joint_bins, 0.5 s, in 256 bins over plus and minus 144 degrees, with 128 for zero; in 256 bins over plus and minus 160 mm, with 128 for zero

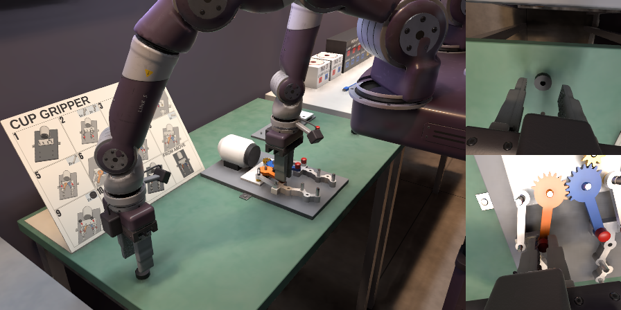R joints -49 50 32 85 1 12 49, 310 103 55, 0 1 -100, 0 -100 -1, 14. L joints 46 59 25 69 0 27 36, 375 514 55, 0 0 -100, 99 -14 0, 44. Torso joints 921. Base. Camera -127 858 571, 54 -69 -47, -79 -61 -2

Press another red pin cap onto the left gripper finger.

128 129 128 128 128 128 128 78 128 128 128 128 128 128 128 121 128 128 128 128
